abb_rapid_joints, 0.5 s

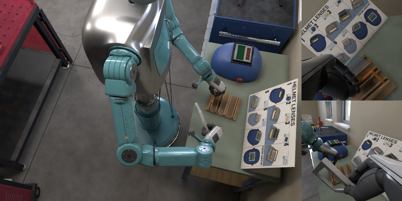R joints 12 48 -21 91 96 -67 -23, 368 -246 1083, -37 46 -81, 78 62 0, 0, tips 15 40 123, 21 52 125, 4 53 125. L joints 9 0 -44 84 -17 -61 41, 395 1 949, 0 0 -100, -99 15 0, 0, tips 15 -39 124, 21 -53 126, 4 -54 125. Torso joints 565. Base. Camera 275 -651 2244, -15 38 -91, 97 24 -6
T_ROB_R: MoveAbsJ [12.1,48.1,-20.7,91.1,96.3,-66.9,-23.4], vmax, fine, tool0;
T_ROB_R: g_MoveTo 0.0;
T_ROB_R: Set_thumb [14.9,39.7,123.1];
T_ROB_R: Set_index [21.3,52.0,124.6];
T_ROB_R: Set_middle [4.3,52.7,124.8];
T_ROB_L: MoveAbsJ [9.5,0.0,-43.8,83.9,-17.0,-60.9,40.8], vmax, fine, tool0;
T_ROB_L: g_MoveTo 0.0;
T_ROB_L: Set_thumb [15.2,-39.1,124.3];
T_ROB_L: Set_index [21.2,-52.9,125.7];
T_ROB_L: Set_middle [3.9,-54.2,124.7];
Set_torso [565.3];
Set_base [0.0,0.0,0.0];

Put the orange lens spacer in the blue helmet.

T_ROB_R: Set_thumb [19.9,74.7,103.1];
T_ROB_R: Set_index [18.8,29.4,112.6];
T_ROB_R: Set_middle [5.3,40.7,118.8];
T_ROB_L: MoveAbsJ [9.4,0.2,-43.7,86.2,-16.5,-62.9,39.9], vmax, fine, tool0;
T_ROB_L: g_MoveTo 0.2;
T_ROB_L: Set_thumb [16.1,-51.8,119.4];
T_ROB_L: Set_index [20.3,-42.8,121.8];
T_ROB_L: Set_middle [3.9,-50.2,122.8];
